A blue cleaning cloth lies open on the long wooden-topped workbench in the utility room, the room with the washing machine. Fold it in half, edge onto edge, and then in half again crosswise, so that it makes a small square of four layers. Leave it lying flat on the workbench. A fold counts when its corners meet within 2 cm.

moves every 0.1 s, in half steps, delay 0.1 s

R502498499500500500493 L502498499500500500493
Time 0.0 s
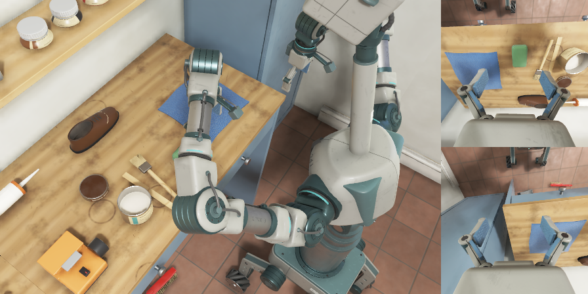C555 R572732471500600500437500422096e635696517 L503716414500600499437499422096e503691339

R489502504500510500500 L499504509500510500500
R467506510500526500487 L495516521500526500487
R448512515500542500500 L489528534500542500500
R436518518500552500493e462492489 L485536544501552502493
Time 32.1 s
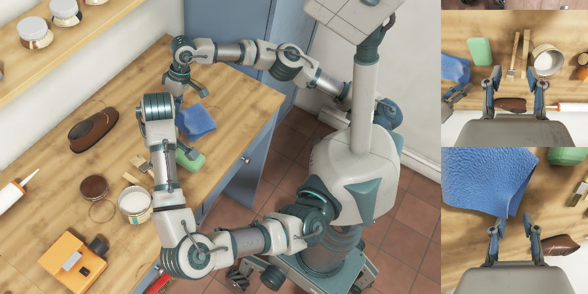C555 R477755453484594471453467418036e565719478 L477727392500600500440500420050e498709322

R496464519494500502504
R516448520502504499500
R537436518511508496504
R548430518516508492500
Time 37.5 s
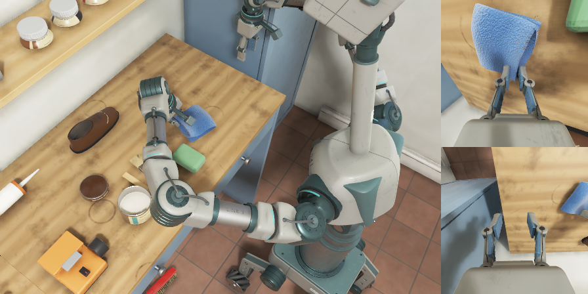C555 R535726495500600500441500419049e610696510 L482758450525592529439538430015e486718356

L502476499
L505454496497500503516
L517436487487500511500
L528428479479500519529
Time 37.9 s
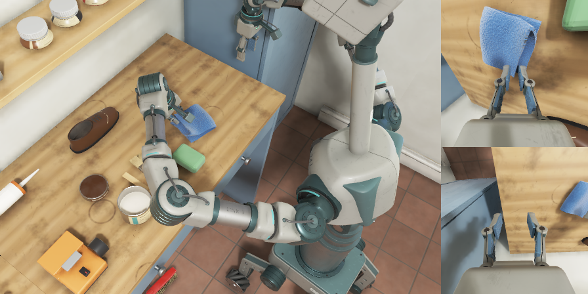C555 R534726495500600500441500419049e610696510 L482752449524593528439536430021e487717356

L534426472476500522500e527438522
L532430473475500520500
L521456483483500513500
L509482495
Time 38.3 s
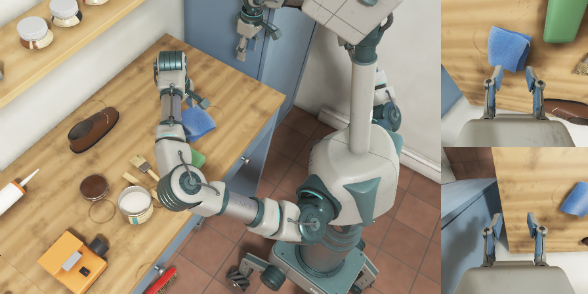C555 R535726495500600500441500419049e610696510 L488738444510599512435515425045e492705359

hold
hold
L490524514503508497512
L479550529508516493525
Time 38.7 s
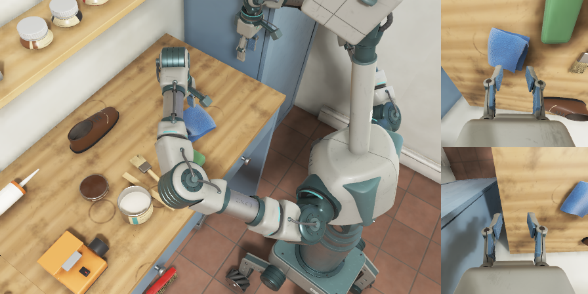C555 R534726495500600500441500419049e610696510 L488738444509599511435514426045e493703360

L470564535509518490500
L473560531508516493500
R504496499 L486554518507510495500e489530515
L498544505
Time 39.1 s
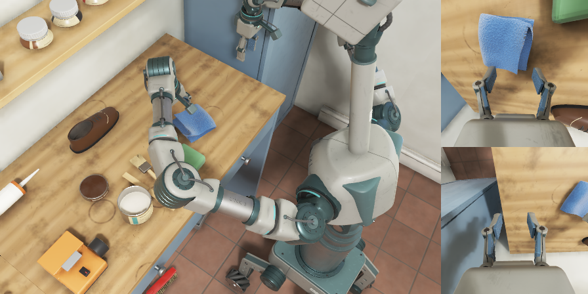C555 R534726495500600500441500419049e610696510 L482752451517597514427522435070e489712364

L502532499
L502524499502500499493
L503510501
L504498500503500497486
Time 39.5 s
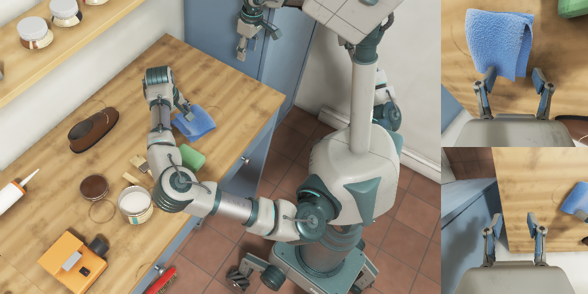C555 R534726495500600500441500419049e610696510 L482759452519597516427524436067e488715364

L506492500507500495500
L504494500506500493494
L503494501506500493500
L503494501506500493500
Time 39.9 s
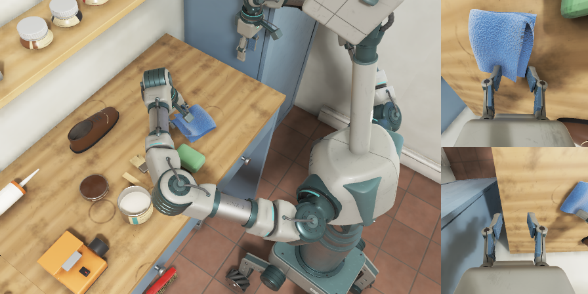C555 R535726495500600500441500419049e610696510 L483758452522596519428530437050e487717362

hold
L504496499501500497509
L501490497498500501500
L498480494498500505511
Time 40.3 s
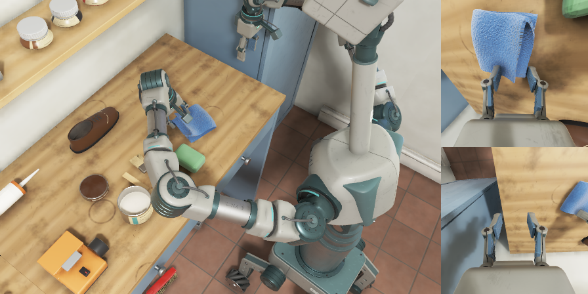C555 R535726495500600500441500419049e610696510 L483758452525594521429533438057e487718361

L497462493496500506500
L498446490494498507496
L509436479491492510500e515460507
L523436466488486513493e518456491
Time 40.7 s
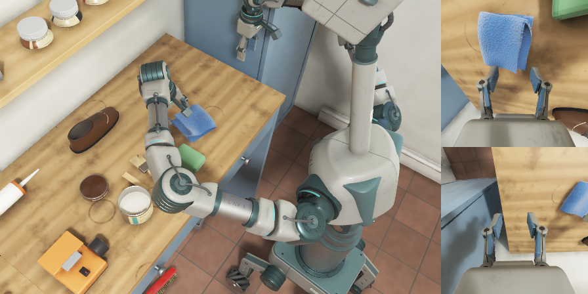C555 R534726495500600500441500419049e610696510 L482749450520596518428527436059e488714362

L532436460486482514500e520456486
L528442462487482511500e518462491
L517462477492488507500
L507484491
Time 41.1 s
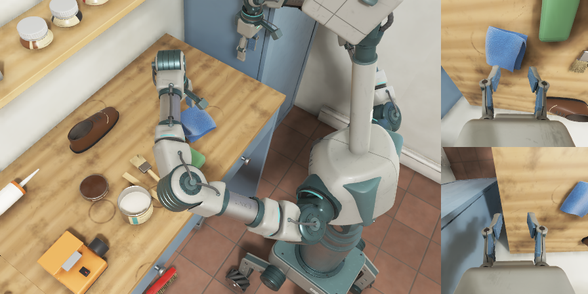C555 R535726495500600500441500419049e610696510 L487737442509599512435515426055e492704358

hold
hold
L493506505509504490494
L484514508521506481488
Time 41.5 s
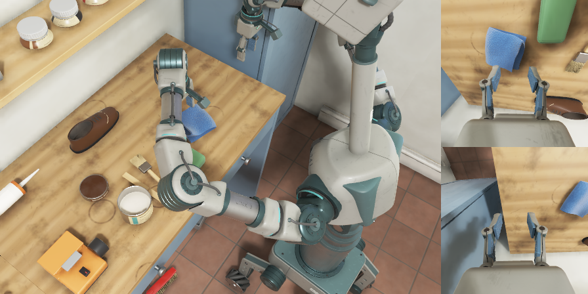C555 R534726495500600500441500419049e610696510 L487736442509599512435515425055e493703358

L476520509526506477500
L474522510529506474491
L474522510532508471500
L472522511532508471493
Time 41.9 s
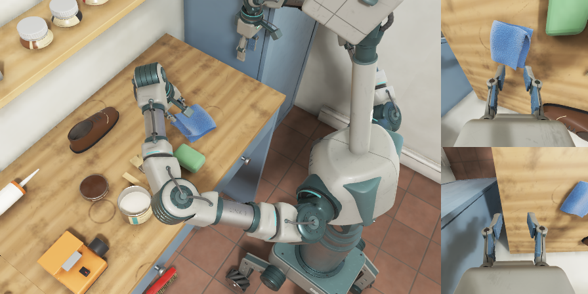C555 R534726495500600500441500419049e610696510 L482742445528591529437541434037e489713354

L471522513532508471500e484552497
L471522513531508469500
L473520512529508470500
L475520512527506470500
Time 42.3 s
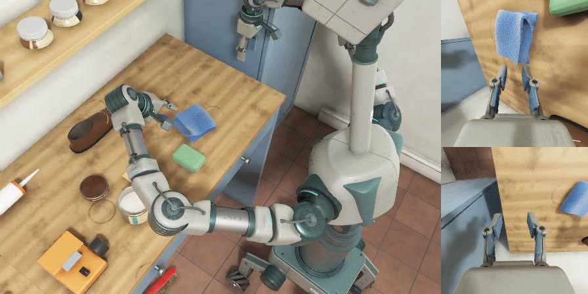C555 R534726495500600500441500419049e610696510 L475747447550573546446568450030e485724352

L478518510526506473500
L482516509521506477500e492556531
L498514511512502487500
L514516514
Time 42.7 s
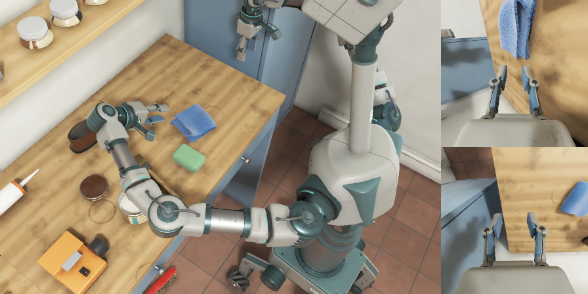C555 R534726495500600500441500419049e610696510 L470752450564554554459584465030e483735355

L525514514500500500500e498526511
L522512513
L514508510
hold
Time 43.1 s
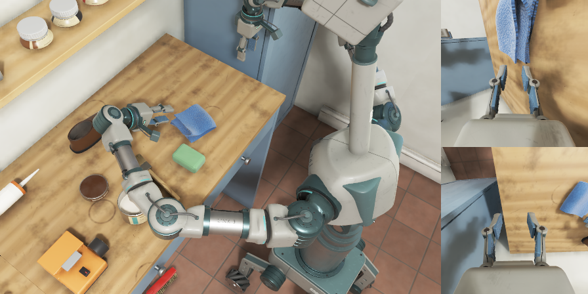C555 R534726495500600500441500419049e610696510 L473755453565553555460585466030e482741356

hold
L504496499
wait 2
L508498503
L512500508
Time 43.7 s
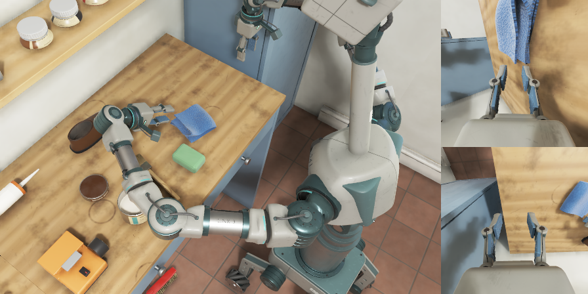C555 R534726495500600500441500419049e610696510 L473755453565553555460585466030e482741356

L514502510
L512500510
L512498510
L514498508
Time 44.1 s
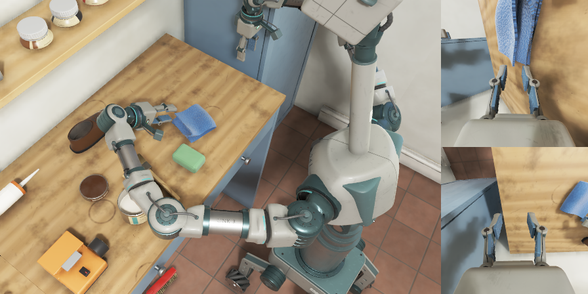C555 R534726495500600500441500419049e610696510 L475756455565553555460585466030e482741357

L514498508
L513498506
L513498506
L510498505
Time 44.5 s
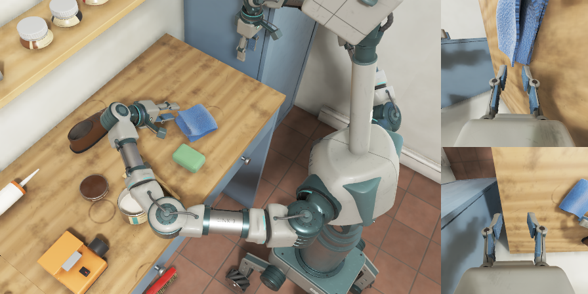C555 R534726495500600500441500419049e610696510 L478756456565553555459585466030e482742357

L510496505
L510496505
hold
L504498500
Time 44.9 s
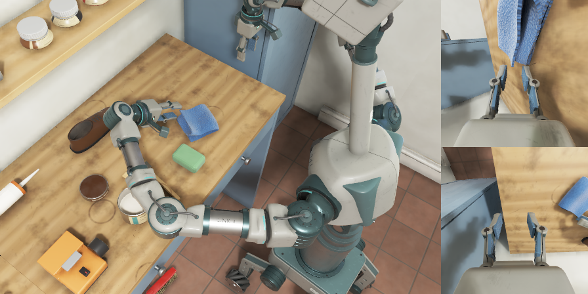C555 R534726495500600500441500419049e610696510 L479756457565553555460585466030e482742357

L504498499
hold
hold
L499496496
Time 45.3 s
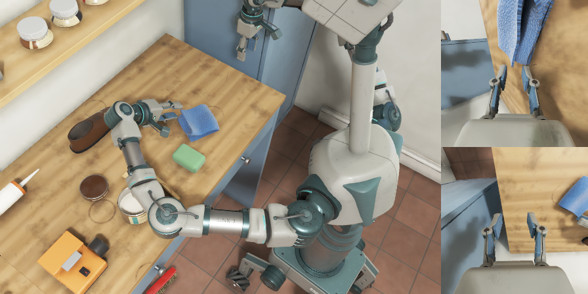C555 R535726495500600500441500419049e610696510 L480756458565553555459585466030e482742357

L494494496
L492494495
L494494496
L495492498
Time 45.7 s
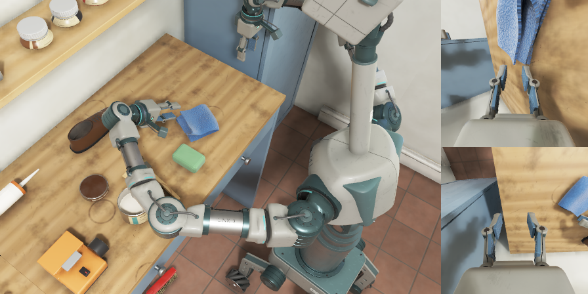C555 R535726495500600500441500419049e610696510 L478756457565553555460585466030e482742357

L497490499
L499490498
L499490498
hold
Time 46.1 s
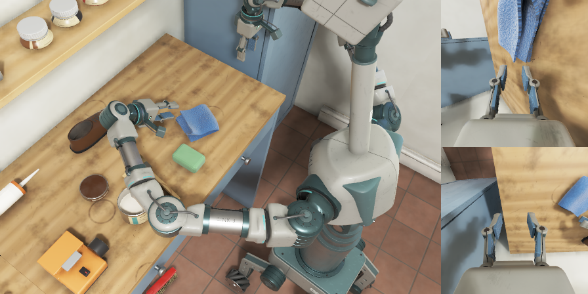C555 R534726495500600500441500419049e610696510 L477755456565553555460585466030e482741358

hold
hold
L508498505496500506500
L514498510490500512500
L518496513487500516500
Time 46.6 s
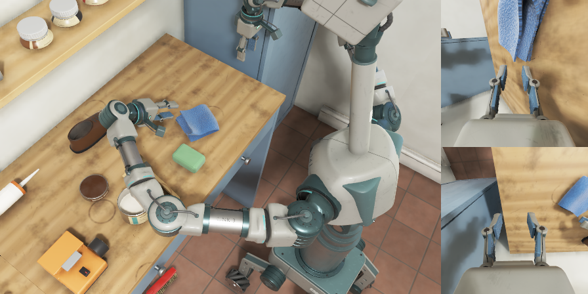C555 R534726495500600500441500419049e610696510 L477755457564555554458584465030e482740358

L515496511487500516500
L515498511487500516500
L514498510487500516500e505474519
L514498508
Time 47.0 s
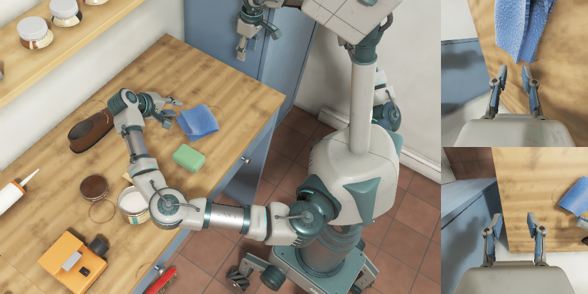C555 R534726495500600500441500419049e610696510 L479755459557567548449575457030e483736361

L510498505
L510500503
L509500501
L509500501
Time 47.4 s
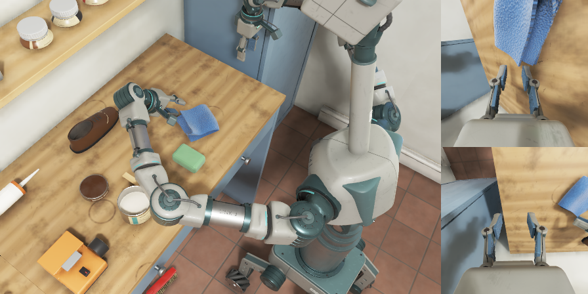C555 R534726495500600500441500419049e610696510 L481755461554570546446571455030e483734362

L510498503
L510498503
L510498503
hold
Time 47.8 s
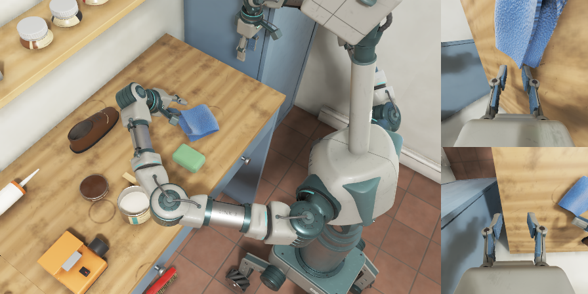C555 R534726495500600500441500419049e610696510 L483756461554570546446571455030e483734362

L504496500
hold
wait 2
L503496497501500502492
L504496494501500502484
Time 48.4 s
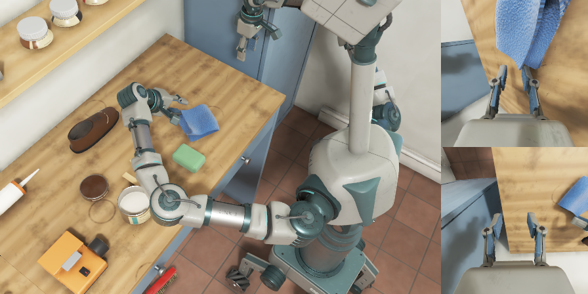C555 R534726495500600500441500419049e610696510 L483756461554570546446571455030e483734362

L503496492
hold
hold
L504496499498500501486
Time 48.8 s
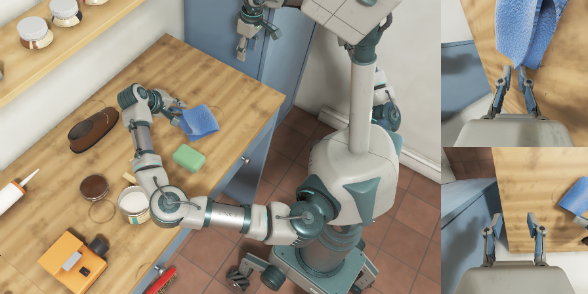C555 R534726495500600500441500419049e610696510 L483755460554571546446571455014e483734361

hold
L502496499500500500500
hold
hold
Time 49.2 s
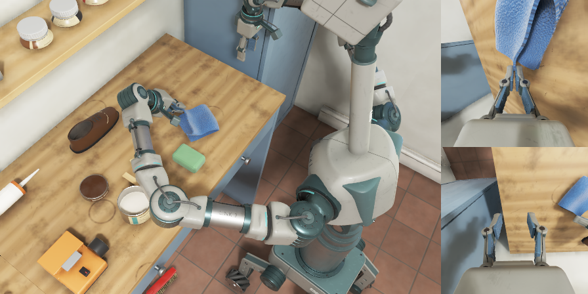C555 R535726495500600500441500419049e610696510 L483755460554571546446571454002e483734361

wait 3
L501498497503500497500
L498498494508500493500
L495498491509500490500
L495498491507500491500
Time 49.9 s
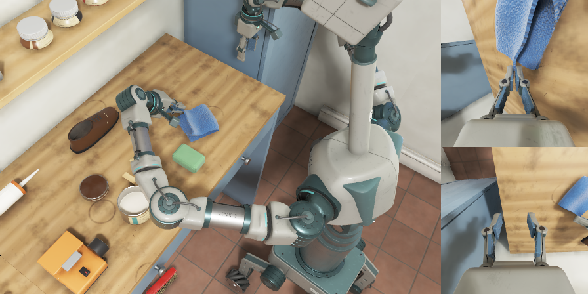C555 R535726495500600500441500419049e610696510 L483756460556568547448573456002e483735360

L497496493507500491500
L498498494507500491500
L498498494509500490500
L497498493509500490500
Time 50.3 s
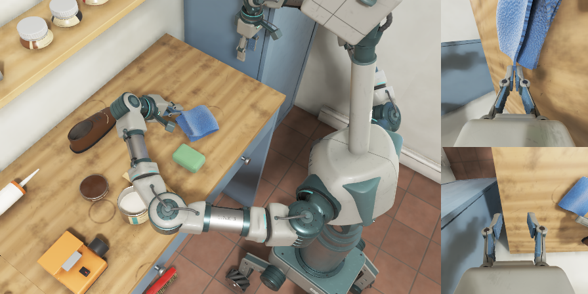C555 R535726495500600500441500419049e610696510 L482756458560561551453579460002e483738358

L497496493509500490500
L498496494507500491500
L499498496
hold
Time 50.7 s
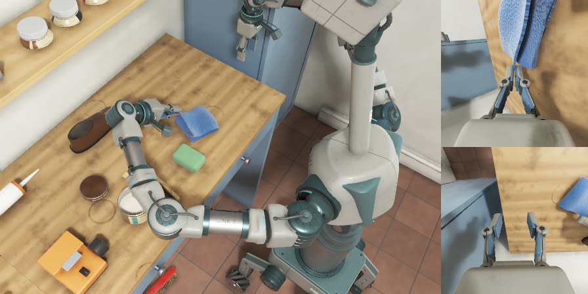C555 R534726495500600500441500419049e610696510 L480756457564554555459584465002e482742356

hold
hold
L505498502
hold
L505498502
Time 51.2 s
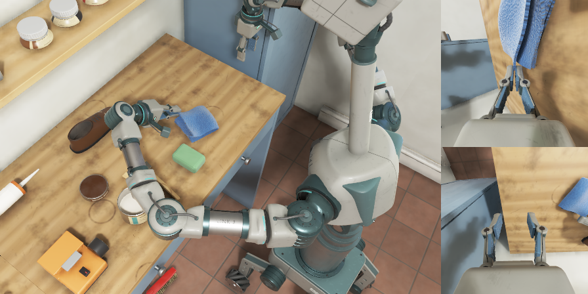C555 R535726495500600500441500419049e610696510 L480756457565553555460585465002e482742356

L503498503502500499510
hold
L501498502500500500509
L499496503
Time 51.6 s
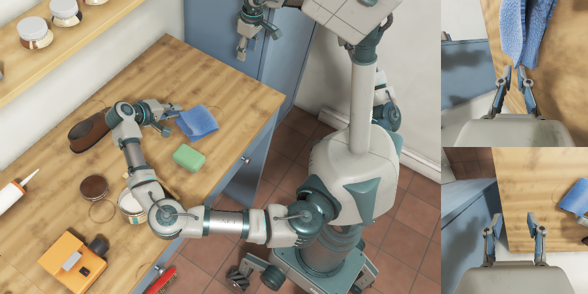C555 R535726495500600500441500419049e610696510 L480756457565553555460585466013e482742356

L500496504500500500505
L497496503
L493496503500500500504
L488496502
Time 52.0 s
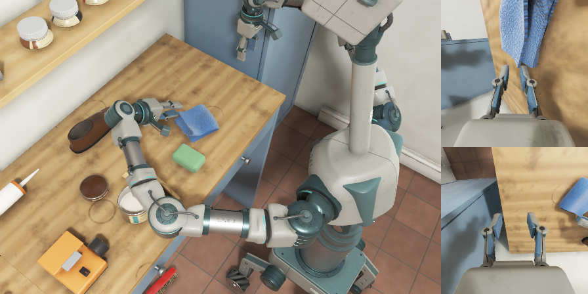C555 R535726495500600500441500419049e610696510 L480756458565553555460585466022e482742358

L487494499498500501504
L485490493497500503500
L482482487496500506507e502476512
L485466482493500509500e503466514
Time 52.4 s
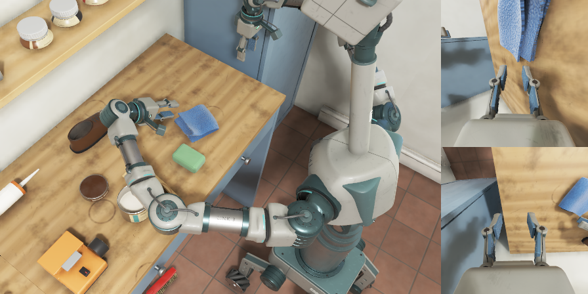C555 R534726495500600500441500419049e610696510 L476755458565554554459584465030e482741360

L486452480490500512508
L486446475489500515500
L483442472489500515500
L486442473488500513500
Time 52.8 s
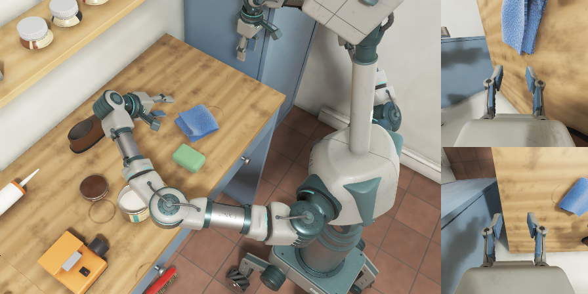C555 R534726495500600500441500419049e610696510 L472747453560562550452578460045e483733360

L490450478490500512500
L498470488
L500488496497500503500
hold
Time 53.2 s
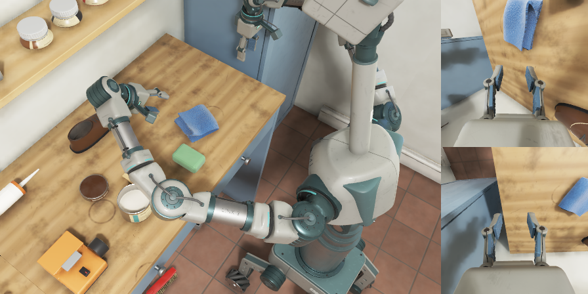C555 R535726495500600500441500419049e610696510 L469737449554570546446571455045e485726362

hold
hold
hold
L506496500
hold
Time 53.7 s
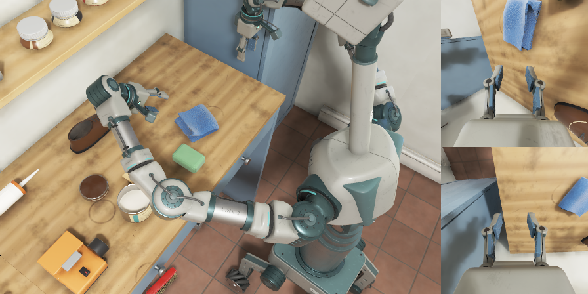C555 R534726495500600500441500419049e610696510 L469737449554571546446571454045e485726362

hold
hold
hold
hold
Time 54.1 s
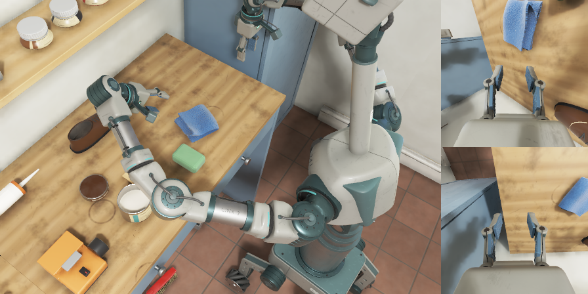C555 R534726495500600500441500419049e610696510 L469737449554571546446571454045e485726362

hold
hold
hold
hold
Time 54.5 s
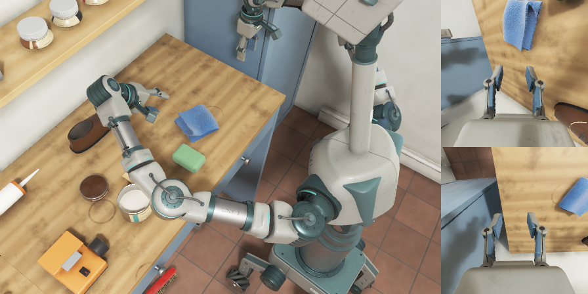C555 R534726495500600500441500419049e610696510 L469737449554571546446571454045e485726362

done
